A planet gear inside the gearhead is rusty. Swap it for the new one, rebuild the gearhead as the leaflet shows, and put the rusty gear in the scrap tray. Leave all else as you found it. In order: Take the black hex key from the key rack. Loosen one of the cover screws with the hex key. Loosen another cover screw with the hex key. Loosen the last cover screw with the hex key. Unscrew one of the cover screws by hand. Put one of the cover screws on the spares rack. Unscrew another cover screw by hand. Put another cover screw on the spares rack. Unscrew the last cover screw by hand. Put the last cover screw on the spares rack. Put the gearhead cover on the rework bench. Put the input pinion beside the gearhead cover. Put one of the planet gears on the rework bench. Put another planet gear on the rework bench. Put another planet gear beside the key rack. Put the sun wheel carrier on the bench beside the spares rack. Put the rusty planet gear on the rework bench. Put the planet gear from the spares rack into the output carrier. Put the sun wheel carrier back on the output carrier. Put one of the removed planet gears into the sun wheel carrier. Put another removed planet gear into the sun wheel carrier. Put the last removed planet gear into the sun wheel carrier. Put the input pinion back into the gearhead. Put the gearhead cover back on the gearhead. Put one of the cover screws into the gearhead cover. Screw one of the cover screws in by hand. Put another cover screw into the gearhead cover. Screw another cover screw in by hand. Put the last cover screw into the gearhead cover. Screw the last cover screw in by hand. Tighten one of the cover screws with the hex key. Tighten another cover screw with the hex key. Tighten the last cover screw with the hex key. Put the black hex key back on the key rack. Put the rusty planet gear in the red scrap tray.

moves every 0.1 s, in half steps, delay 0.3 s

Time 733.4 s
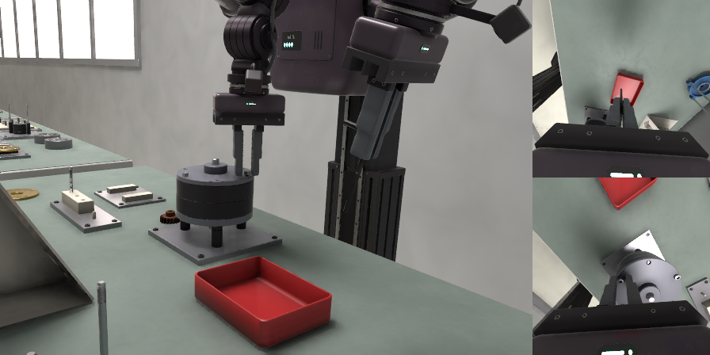C513 R494543440500600500404500471016e455444497 L526521370481597517434500425005e597446405

R498498504500390500500
R500498503500390500500
R500498503500390500500e513490497
R500498503499392498500e503502498
R500500503499392498500e499504498
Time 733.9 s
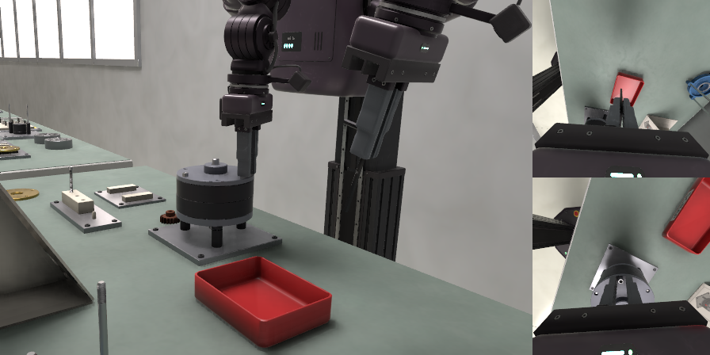C513 R494543440500600500467500405016e461435498 L526521370481597517434500425005e597446405

R498500504498390501500e500504497
R500498503498390501500e503502498
R502498503500390500500e505502496
R501498504500390500500e502504496
R500498503500390500500e500504497
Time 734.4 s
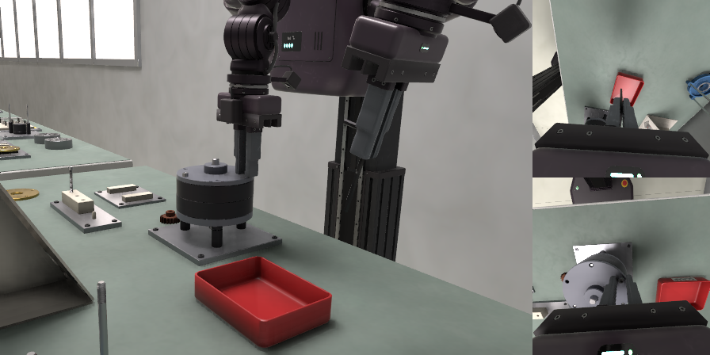C513 R493543440500600500573500432016e462433498 L526521370481597517434500425005e597446405

R500500503499390498500e503502498
R501500504500392497500e506500498
R499498506500392500500e503504498
R501496502500390500500e502506496
R501498502500390500500e505502496
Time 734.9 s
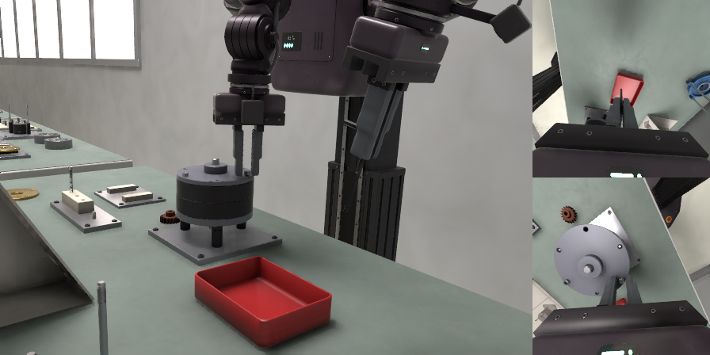C513 R493543440500600500595500530016e462433498 L526521370481597517434500425005e597446405

R500500503500424500500
R501500504500468500500
R501498504
R501498504500500500495
R500498503
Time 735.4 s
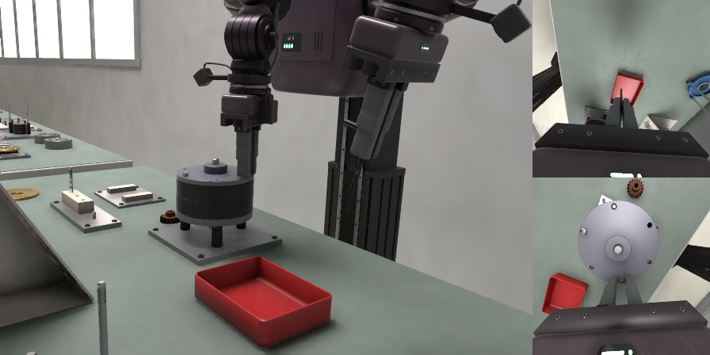C513 R493543440500600501532499595016e463432498 L526521370481597517434500425005e597446405

R500498503499502498495
R500498503499500498496
R500500503500500500500
R501498502498500501497
hold
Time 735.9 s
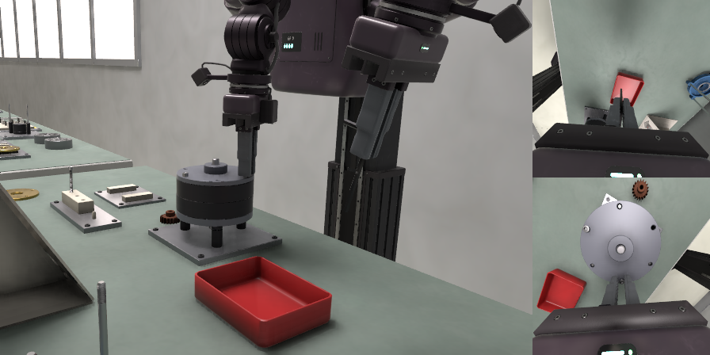C513 R494543440500600501530499596011e463432498 L526521370481597517434500425005e597446405

R501498502500500500500
R500498503500502500500
R501498502500534500500
R501498502500578500500
R501498502500602500500
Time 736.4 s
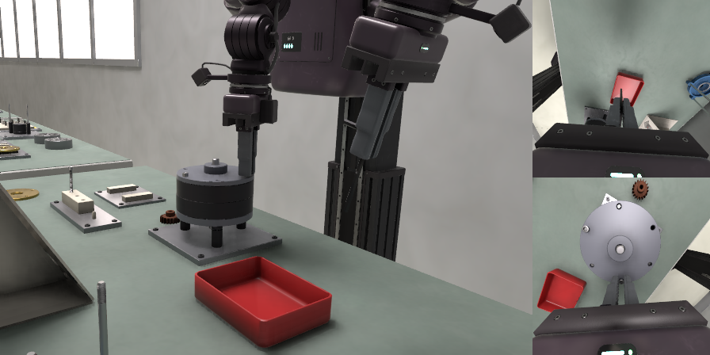C513 R494543440500600501529499596009e463432498 L526521370481597517434500425005e597446405

R500498503498610501500
R500498500498612501500
R500498500500610500500
R500498500498610501500
R498498501498610501500
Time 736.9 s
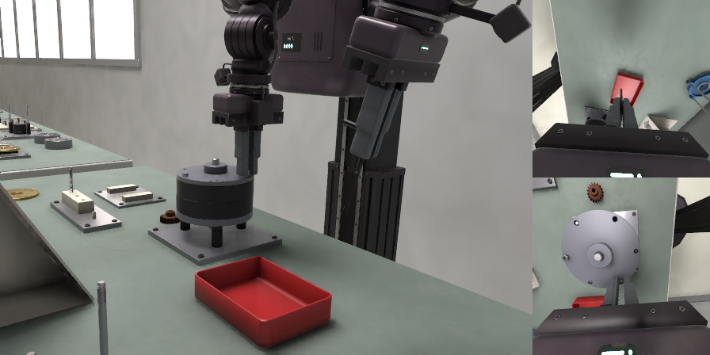C513 R494543440500600501584500554009e458438498 L526521370481597517434500425005e597446405

R498498501497610500500
R498498501498610501500e496514498
R498498501500610500500e505502496
R498498501500610500500e505500496
R498498501500610500500e505498496
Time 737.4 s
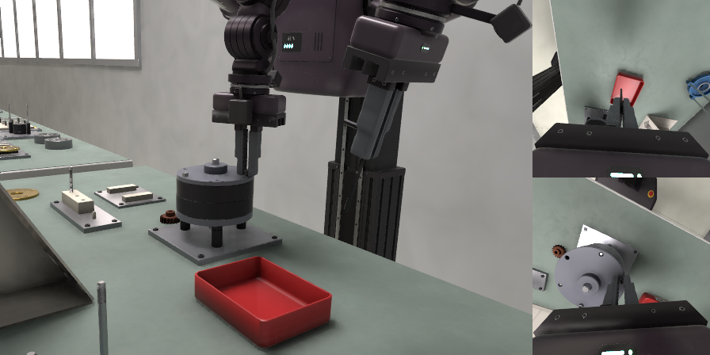C513 R494543440500600500589500454009e453448497 L526521370480597517434500425005e597446405

R498498501498610501500e505502496
R498498501500610503500e505498496
R498498501501610502500e505500496
R497498502500610500500e503500498
R497498502498610501500e502504499
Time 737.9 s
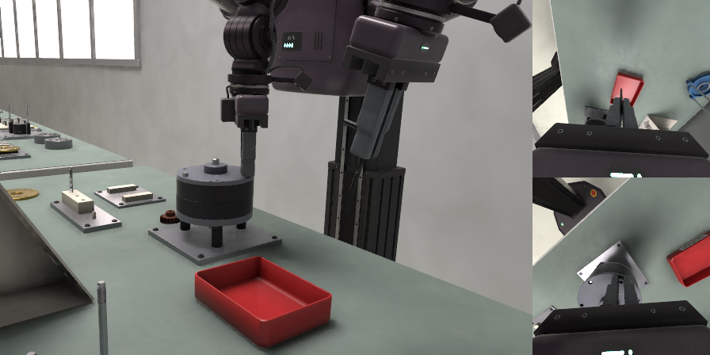C513 R494543440501600500504500400009e453448497 L526521370481597517434500425005e597446405

R497498502500610503500e503502498
R498498504500610500500e505498496
R498498504500610500500e503502498
R498498504500608500500e500510497
R500498503500588500500e505504496
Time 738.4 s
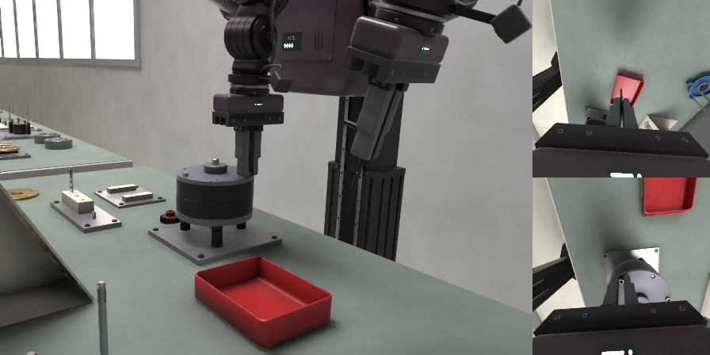C513 R494543440500600500416500446009e453449497 L526521370481597517434500425005e597446405

R500498503500558500500
R500498503500530500500
hold
hold
R500498503498500501507
